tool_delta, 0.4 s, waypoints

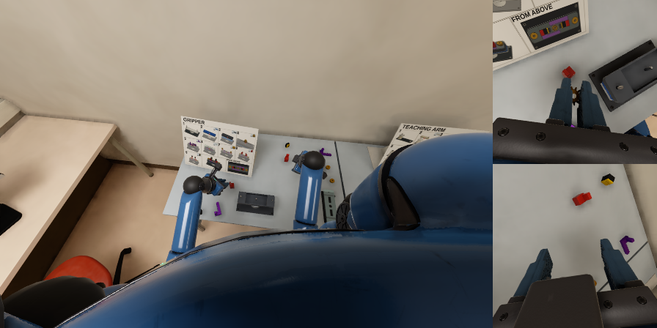R 257 704 406, 8 88 46, 46 -45 77, 69. L -107 747 317, 38 84 40, 70 3 -72, 13. Base. Head -16 60. Camera 895, 0 87 50, 100 0 0

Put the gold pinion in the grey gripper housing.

L558636540487503517487 B500500500
